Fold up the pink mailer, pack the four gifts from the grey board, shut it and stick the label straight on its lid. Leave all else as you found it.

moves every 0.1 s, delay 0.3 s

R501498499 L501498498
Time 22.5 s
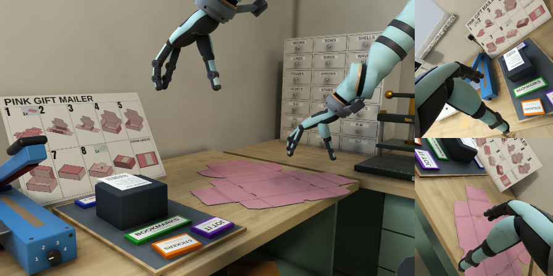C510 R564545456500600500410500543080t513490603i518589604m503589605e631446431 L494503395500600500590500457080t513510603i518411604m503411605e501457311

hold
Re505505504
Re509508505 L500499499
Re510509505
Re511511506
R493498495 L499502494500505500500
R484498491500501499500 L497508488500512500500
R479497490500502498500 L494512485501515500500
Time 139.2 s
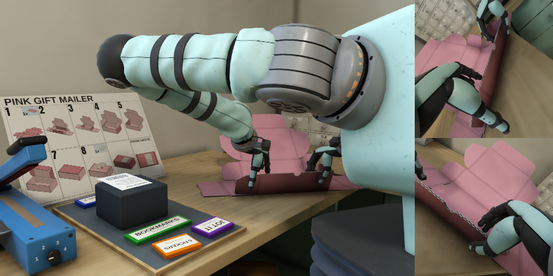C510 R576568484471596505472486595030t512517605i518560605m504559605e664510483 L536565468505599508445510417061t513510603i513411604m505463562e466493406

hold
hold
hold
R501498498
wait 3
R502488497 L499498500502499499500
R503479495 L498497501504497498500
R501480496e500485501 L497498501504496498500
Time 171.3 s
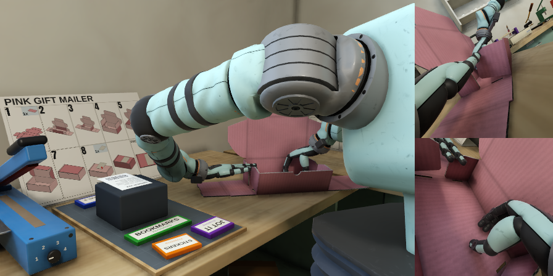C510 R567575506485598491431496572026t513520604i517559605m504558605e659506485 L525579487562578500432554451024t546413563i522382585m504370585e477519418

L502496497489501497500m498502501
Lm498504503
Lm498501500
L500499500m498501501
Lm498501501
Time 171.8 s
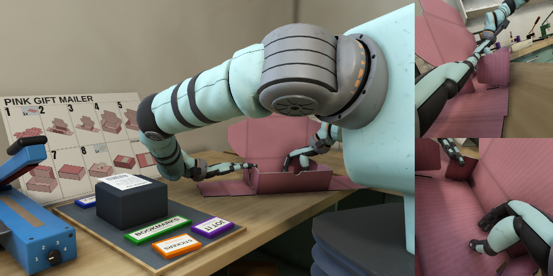C510 R567575506484598491431496572026t513520604i517559605m504558605e659506485 L526577485568572484435549442023t546413563i522382585m504373587e479519420

hold
hold
R501492498t500499501m500502501 Lm498501501
R501486496500501501500t500496501i500503500m500504501
R501483493501504502500t500493500i500507500m500507500
R501482489502507502500t500492500i500508500m500507500 Lm498501501
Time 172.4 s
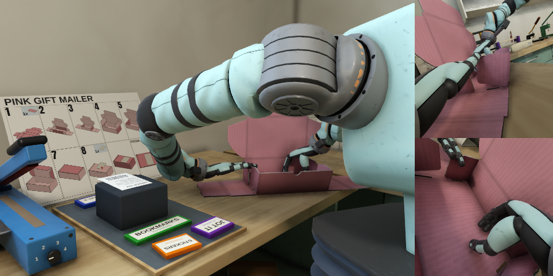C510 R568575505485598491431496572026t513520604i517559605m504559605e660505485 L526576485567572484434549442023t546413563i522382585m504373587e479518420

R502483488502508502500
R502484488501508502500 Lm498500501
R501484489501508502500 Lm499500501
R500484489502509502500 Lm499500501
R501486486501510502500 Lm499500500
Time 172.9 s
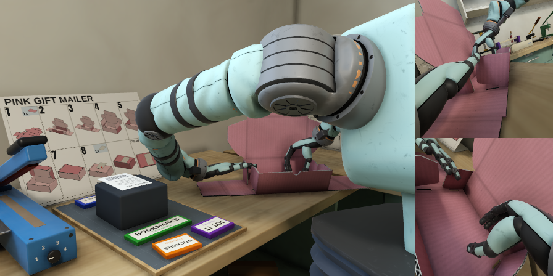C510 R568566501481598495439492579042t513512605i517567606m504567606e663503484 L526576485567572484435549442023t546413563i522382585m503373587e479518420

R502488483501510501500 Lm499500500
R503490483502510501500 Li500501500
R504491484502510502500e493500502 Li500498497
R503491485502510502500
R502492485502510501500 Lm500500501
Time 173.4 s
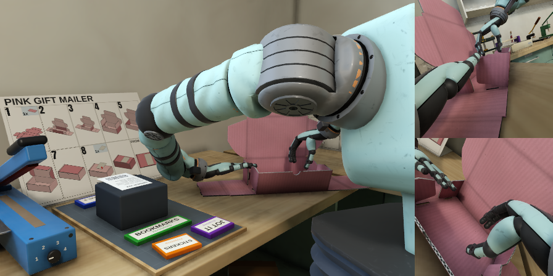C510 R569559494477597502455488589043t513511605i517567605m504567606e662504484 L526577485568572484435549442024t546413563i522382584m503371585e479518420

R502498484501510500500
R503505483501509500500 Lm499500500
R503506482501509500500 Lm499502502
R503505483501508500500
R502503489500505499500 Lm499501500
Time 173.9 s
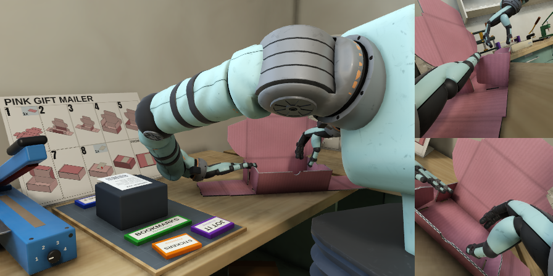C510 R570556486475596510474484595043t513511605i517567605m504567606e656506485 L526576485568572484435549442024t546413563i522382585m504370585e478518420

R501500496500502499500 Lm499501501
hold
Lm498500499
R501500500t500504500i500497500m500497500
R501505501t500506500i500495500m500495500 Lm498499498
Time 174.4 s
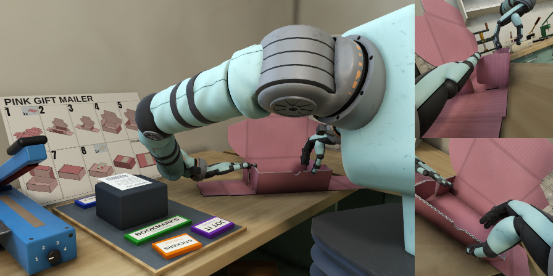C510 R571558481477596513483483597043t513511605i517567605m504567606e651509486 L526576485568572484435549442023t546413563i522382585m505372587e479518420

R501509501m500495500
R500510501500499500500t500505500i500495500m500495500 L501500499499500500500m498500498
R500511501t500505500i500494500m500495500 Lm498500498
R501511501t500503499i500497499m500498499e501505498 Lm497500497
R501511502t501513497i500491498m500495498e501503499
R500506501t500502500i500498500m500499500 Lm497500497
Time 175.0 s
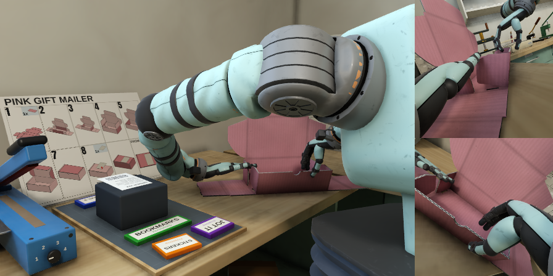C510 R571563482477596513482483597032t513517605i517562606m504561606e652512485 L526576485568572484435549442024t546413563i522382585m504371586e479518420

Rt500508498i500494499m500497499 Lm499499496
Rt499496501i500503501m500501501 Lm499500500
R501499499 Li500501500
Li501498497m500502503
Rt500500501i500498500m500498500 Lm500502503
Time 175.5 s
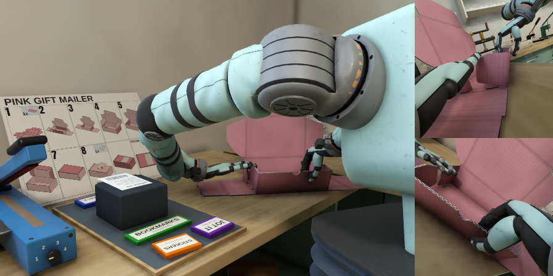C510 R571567483477596513482483597018t513525603i517554604m504557604e652513485 L526577485568572484435549442024t546413563i522382585m502370581e479518420

Rt500504500i500495500m500495500 Lm501502503
Rt500505500 Li500497496m501502503
Rt500505500i500495500m500495500 Lm500502503
Rt500504500i500495500m500495500 Lm500502503
Rt500504500i500495500m499495500 Lm500502503
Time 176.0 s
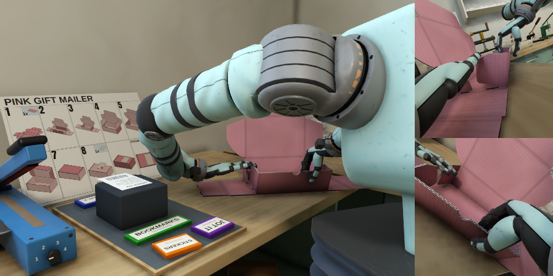C510 R571567483477596513482483597016t513525604i517554605m504554605e652513485 L526577485568572484435548442024t546413563i522382585m503371583e479518420

Rt500504500i500495500m499495500 Lm500499500
Rt500504500i500495500m500495500 Lm499499500
Rt500504500i500495500m500495500 Lm499500501
Rt500505500i500495500m500495500 Lm499503503
Rt500501500i500497500m500499500 Lm499504505
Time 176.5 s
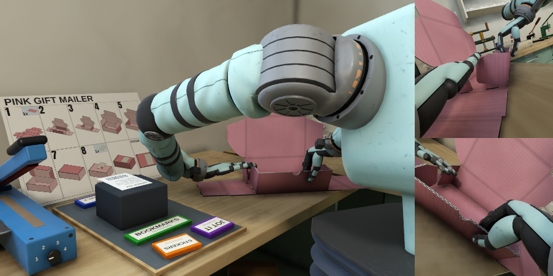C510 R571567483477596513482483597004t513530605i517547605m503547605e652513485 L526577485568572484435549442025t546413563i522382585m504369583e479518420

Rt501512495i500492496m500497497 Lm499504505
Rt503523489i499485492m501493495 Lm499504504
Rt504530483i498481488m501490494 Lm498503503
Ri498481489
Ri498480489
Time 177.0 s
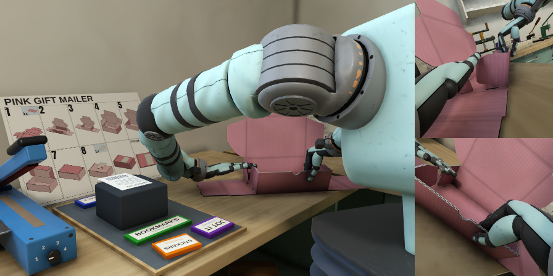C510 R571567483477596513482483597000t513533604i518543605m503544604e652513485 L526577485568572484435549442023t546413563i522382585m505372586e479518420

Rm500490495 Lm498501501
R501500499 Li500501500m498500501
R501502499 Li500498497
R501504499 Lm497501501
L501499499m497501501
